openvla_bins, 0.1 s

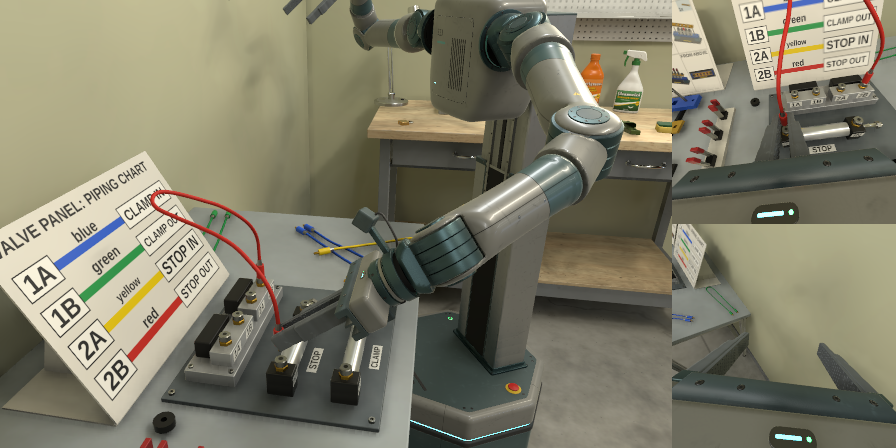R -115 -651 1605, -68 73 -7, -57 -48 67, 128. L -71 156 729, -79 48 38, 18 -41 90, 13. Base. Camera 549, 0 -91 -41

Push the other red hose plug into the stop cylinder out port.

128 128 128 128 128 128 255 128 130 129 128 127 129 1 128 128 128
